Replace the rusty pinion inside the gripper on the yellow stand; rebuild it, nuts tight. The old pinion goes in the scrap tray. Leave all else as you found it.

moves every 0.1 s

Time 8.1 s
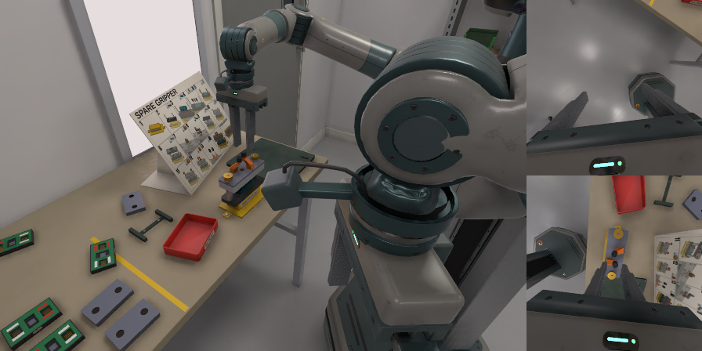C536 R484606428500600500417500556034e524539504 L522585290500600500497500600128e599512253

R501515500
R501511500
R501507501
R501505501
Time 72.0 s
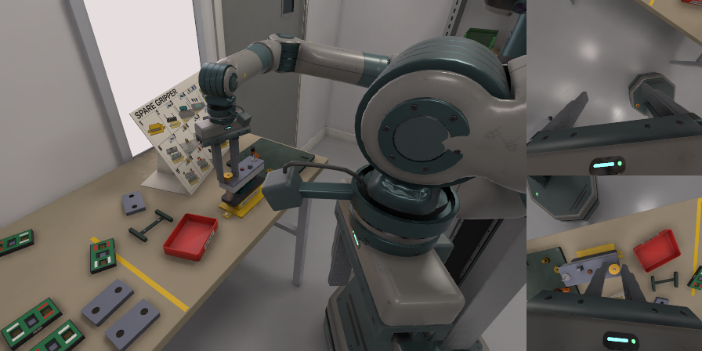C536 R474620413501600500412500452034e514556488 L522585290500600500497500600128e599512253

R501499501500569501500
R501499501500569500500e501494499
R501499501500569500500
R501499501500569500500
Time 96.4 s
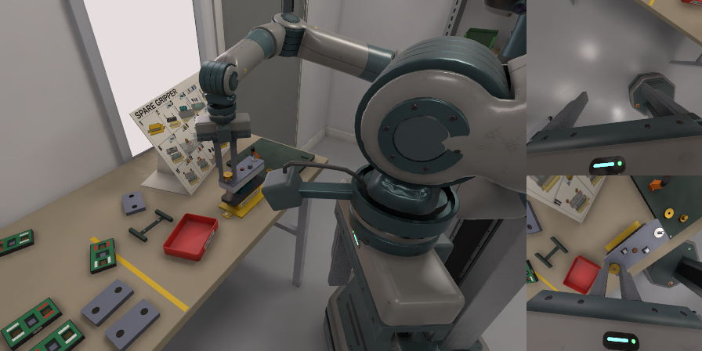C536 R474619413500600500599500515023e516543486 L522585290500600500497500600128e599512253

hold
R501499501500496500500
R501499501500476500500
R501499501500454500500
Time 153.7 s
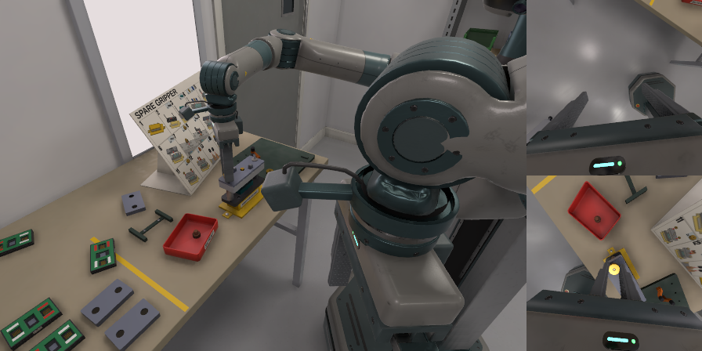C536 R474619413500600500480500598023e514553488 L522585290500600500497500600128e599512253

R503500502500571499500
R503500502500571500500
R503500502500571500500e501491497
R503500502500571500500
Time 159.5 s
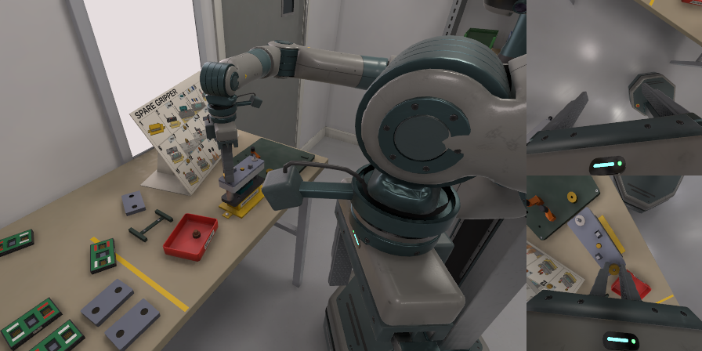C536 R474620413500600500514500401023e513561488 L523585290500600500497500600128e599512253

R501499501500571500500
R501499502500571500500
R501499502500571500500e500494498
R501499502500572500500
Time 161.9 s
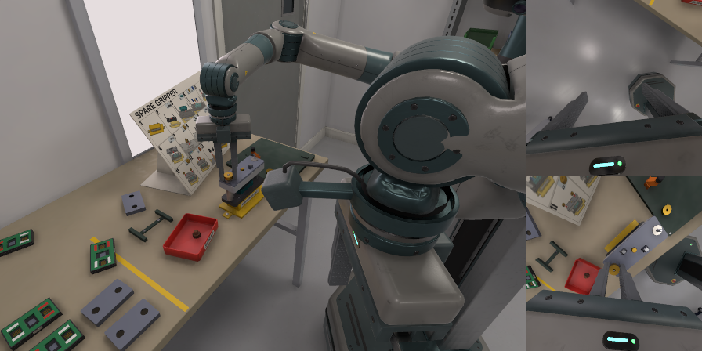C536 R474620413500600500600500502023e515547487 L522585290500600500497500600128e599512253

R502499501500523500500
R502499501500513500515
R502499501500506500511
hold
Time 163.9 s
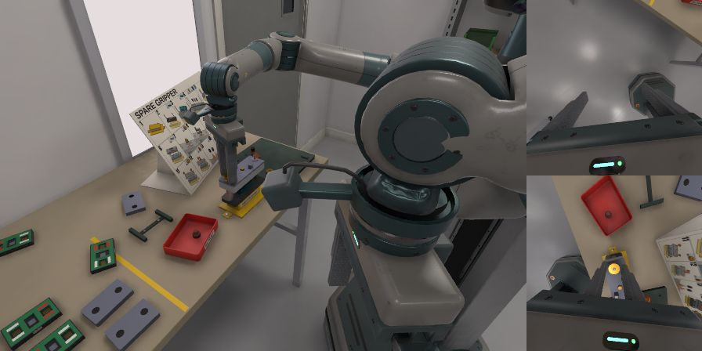C536 R474620413500600500437500578034e514555488 L522585290500600500497500600128e599512253

R501499501500431500500
R501499501500431500500
R501499501500431500500
R501499501500431500500
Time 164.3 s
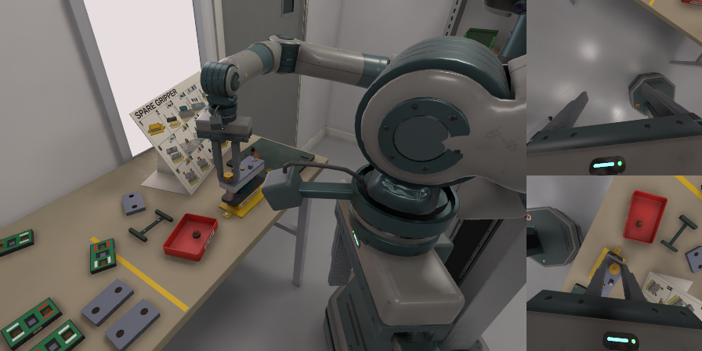C536 R474620413500600500401500511034e514557488 L522585290500600500497500600128e599512253

R501499501500431500500
R501499501500431500500e499503498
R501499501500431500500
R501499501500431500500
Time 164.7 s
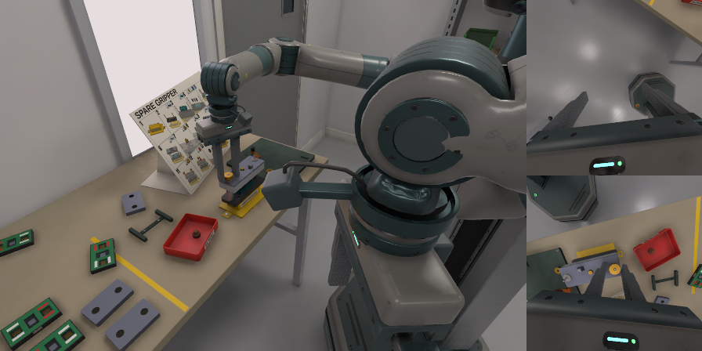C536 R474620413500600500417500445034e514559488 L522585290500600500497500600128e599512253

R501499501500431500500
R501500501500431500500
R501499501500431500500
R501499501500431500500
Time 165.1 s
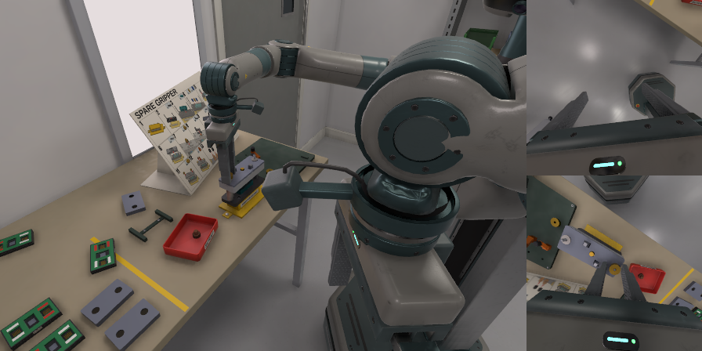C536 R474620413500600499490499400034e513560488 L522585290500600500497500600128e599512253

R501499501501431500500
R501500501501443500500
R501499501500464500500
R501499501500483500500
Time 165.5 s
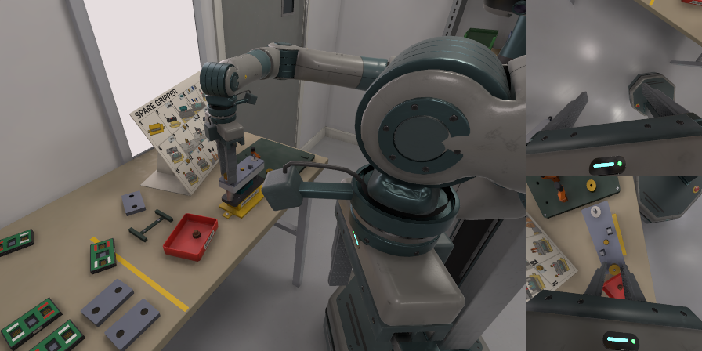C536 R474620413500600500554500416034e513562488 L522585290500600500497500600128e599512253

hold
hold
hold
R501499501500500500466
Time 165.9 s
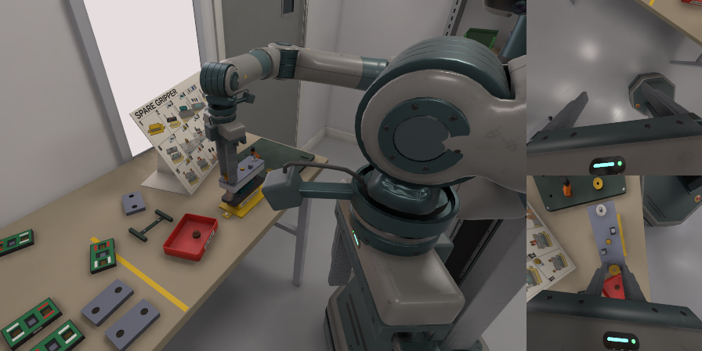C536 R474620413500600500558500419034e513562488 L522585290500600500497500600128e599512253

hold
hold
R501499501
R501499501500504500500
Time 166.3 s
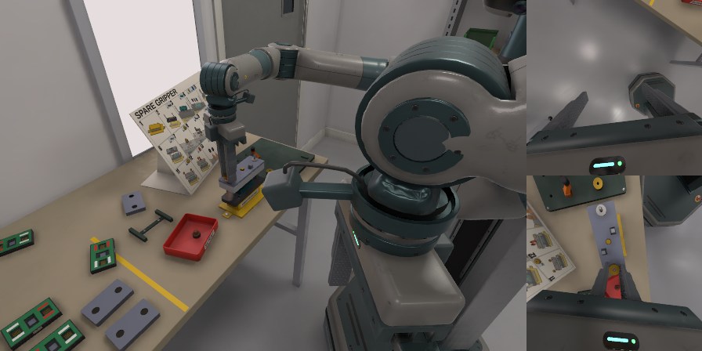C536 R474620413500600500558500419023e513562488 L522585290500600500497500600128e599512253

R501499501500523500500
R501499501500545500500e500497499
R501499501500561500500
R501499501500568501500
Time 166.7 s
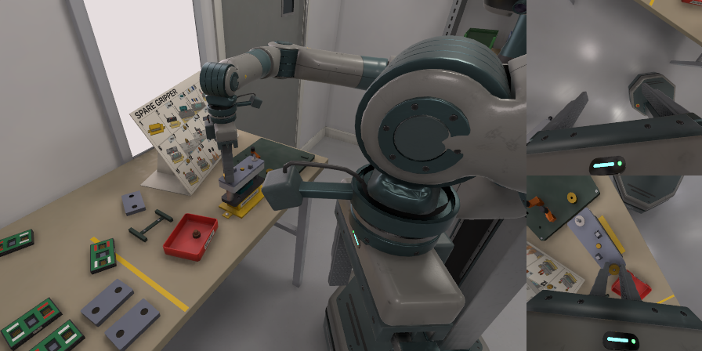C536 R474620413500600500513500401023e513561488 L522585290500600500497500600128e599512253

R501499501500571501500
R501499502500572501500
R501499502500572501500e501493500
R501499502500571500500
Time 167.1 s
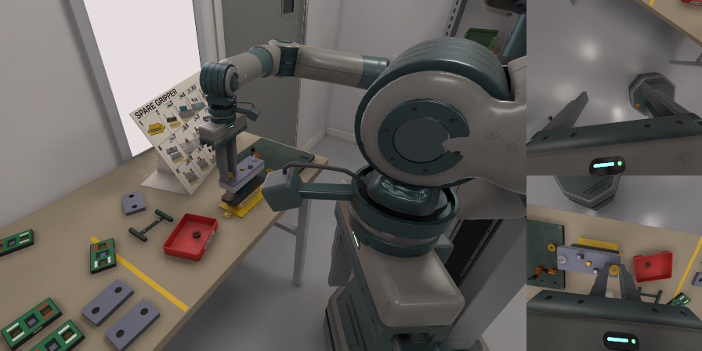C536 R474620413500600500445500417023e513560488 L522585290500600500497500600128e599512253

R501499502500571500500
R501499502500571500500
R501499503500572501500
R502499503500572501500
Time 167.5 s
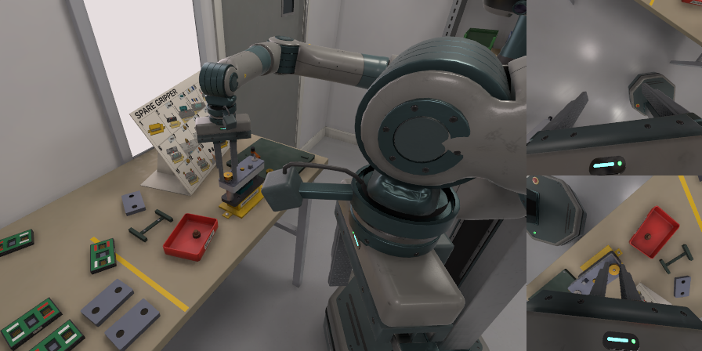C536 R474620412500600500402500483023e514558488 L522585290500600500497500600128e599512253

R502499503500572500500
R502499503500571500500
R502499503501571500500e501491498
R503499503501571500500
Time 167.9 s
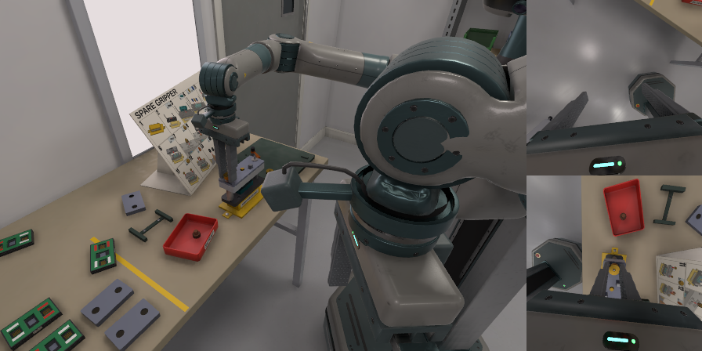C536 R473620412500600499426500568023e514556488 L522585290500600500497500600128e599512253

R503499502501571500500
R503499502501572500500
R503499502501572500500
R503499502500571500500
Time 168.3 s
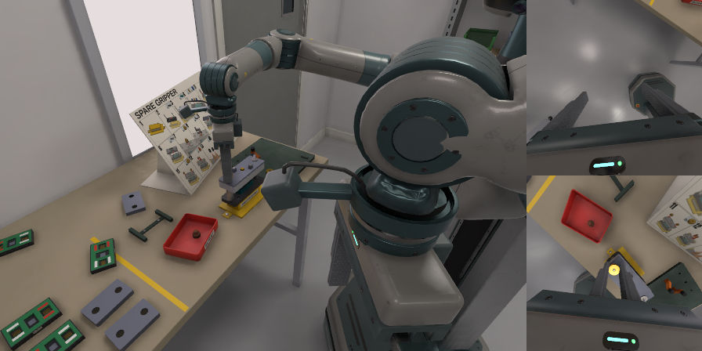C536 R473620413500600500500500600023e514553488 L522585290500600500497500600128e599512253

R503499502500571500500
R503499502500571499500
R503499502500571499500
R503499501500571499500e501490496
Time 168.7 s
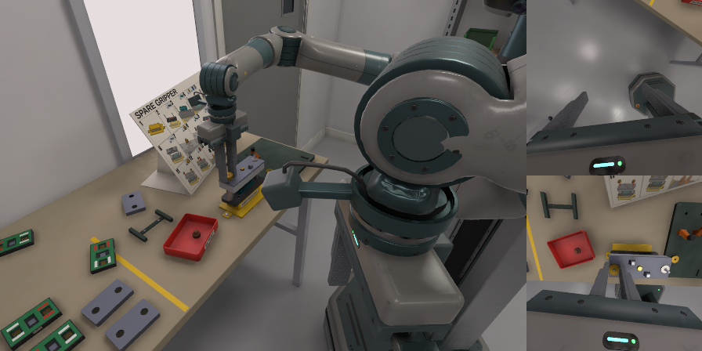C536 R474620413500600500572500569023e515551488 L522585290500600500497500600128e599512253

R503499501500571500500
R503499501500570500500
R503499501500559500500
R502499501500545500500
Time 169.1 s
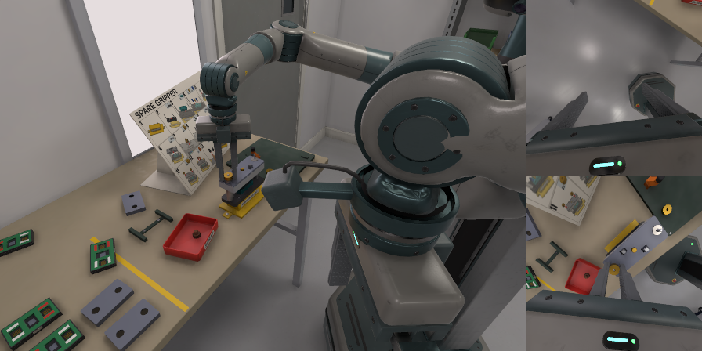C536 R474620413500600500600500502023e515548488 L522585290500600500497500600128e599512253

R502499501500529500500
R502499501500518500515
R502499501500509500511
R502499501500504500500
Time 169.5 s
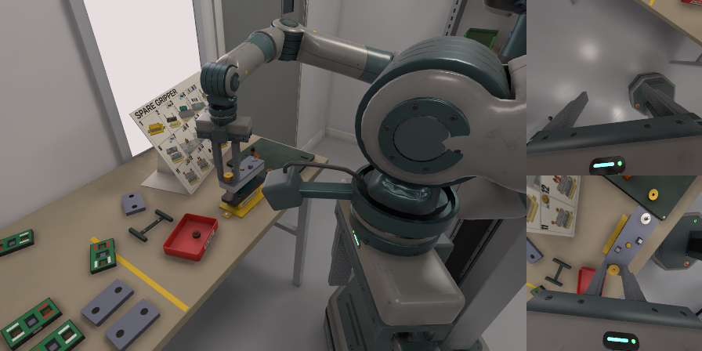C536 R474620413500600500598500480034e516547487 L523585290500600500497500600128e599512253

hold
R501499501500497500500
R501499501500478500500
R501499501500457500500
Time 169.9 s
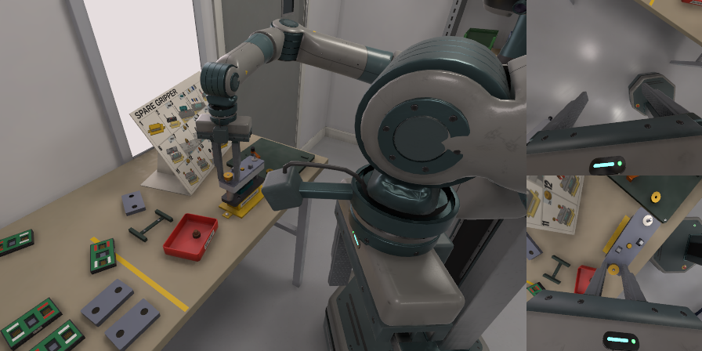C536 R474620413500600500600500492034e516547487 L522585290500600500497500600128e599512253

R501499501500441500500
R501499501500434500500
R501499501500432500500
R501499500500431500500
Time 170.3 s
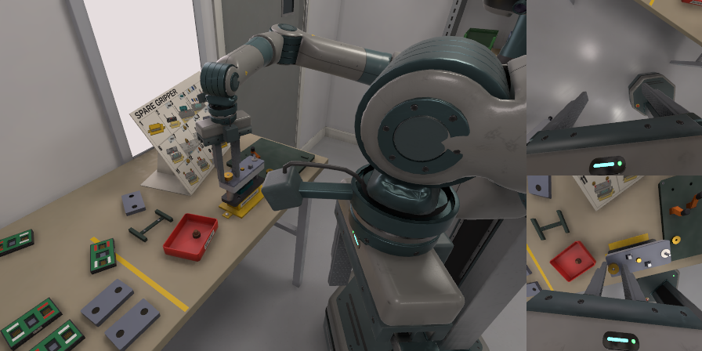C536 R474620413500600500579500561034e515550488 L522585290500600500497500600128e599512253

R501500501500431500500
R501499501500431500500
R501499501500431500500e498507498
R501499501500431500500
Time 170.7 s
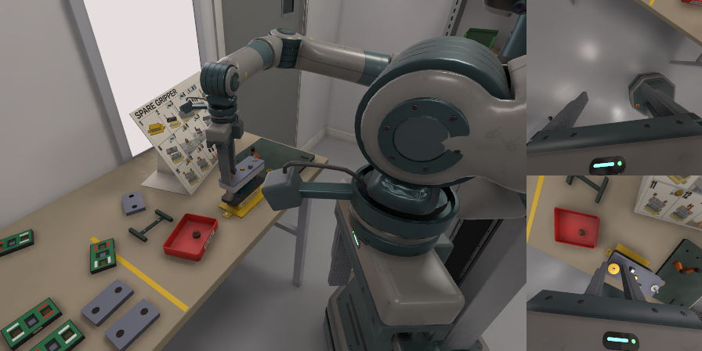C536 R474620413500600500512500599034e514553488 L522585290500600500497500600128e599512253

R501499501500430500500
R501499501500431500500
R501500501500431500500
R501499501500431500500
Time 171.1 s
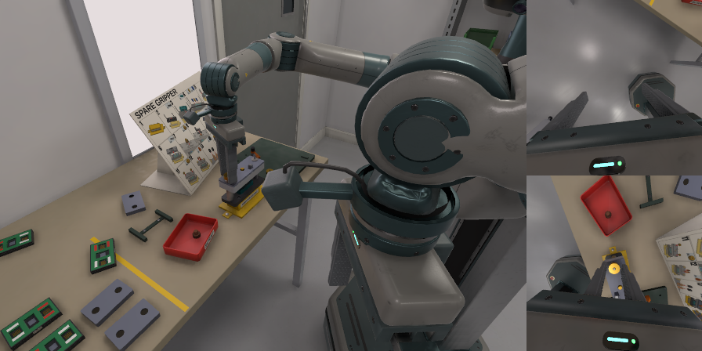C536 R474620413500600500438500578034e514555488 L522585290500600500497500600128e599512253

R501500501500431500500
R501499501500431500500
R501499500500431500500e499504498
R501499501500431500500
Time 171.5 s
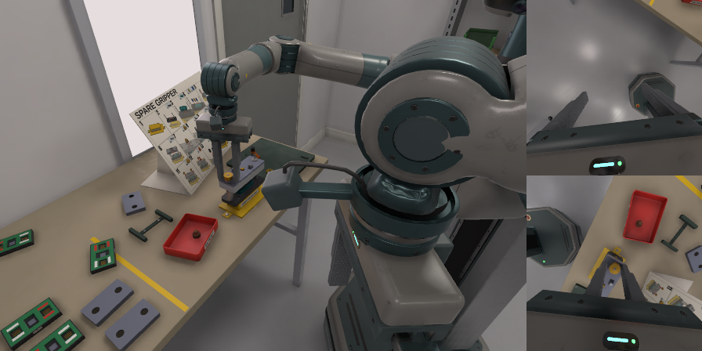C536 R474620413500600500401499511034e514557488 L522585290500600500497500600128e599512253

R501499501500431499500
R501499501500431499500
R501499501500431500500
R501499501500431500500
